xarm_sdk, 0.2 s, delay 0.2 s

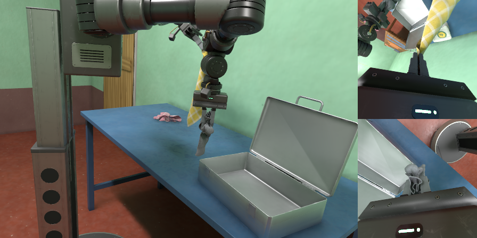R 425 -217 252, 0 1 -100, -96 27 0, 14. L 474 101 505, 46 -61 -65, 64 73 -24, 2. Base. Camera 142 -1063 541, 20 94 -29, 98 -19 8
right.set_servo_cartesian([424.9, -217.0, 252.1, -180.0, 0.3, -105.9])
right.set_gripper_position(107)
left.set_servo_cartesian([474.3, 101.0, 505.1, -160.0, 46.4, 153.5])
left.set_gripper_position(17)
base.move(0.0, 0.0, 0.0)

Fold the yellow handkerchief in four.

right.set_servo_cartesian([423.8, -217.0, 252.3, -180.0, 0.3, -105.9])
right.set_gripper_position(83)
left.set_servo_cartesian([474.0, 100.6, 505.3, -160.0, 46.4, 153.5])
left.set_gripper_position(39)
base.move(0.0, 0.0, 11.5)
